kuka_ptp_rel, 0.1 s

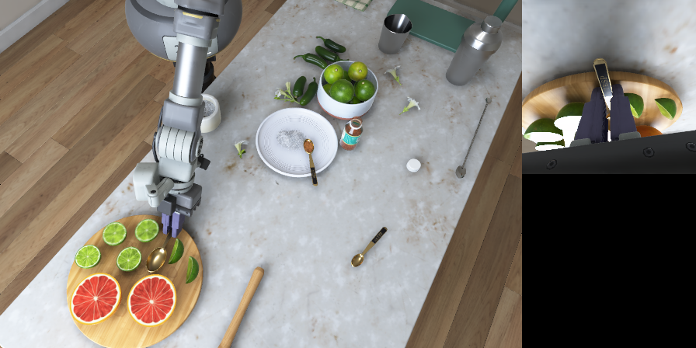R joints -11 64 -25 86 28 12 10, 666 -114 32, 38 -27 -89, 55 83 -2, 10. Torso joints 255. Camera 997 1 839, -46 11 -88, 22 98 1

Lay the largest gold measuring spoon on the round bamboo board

GRIP(21.4)
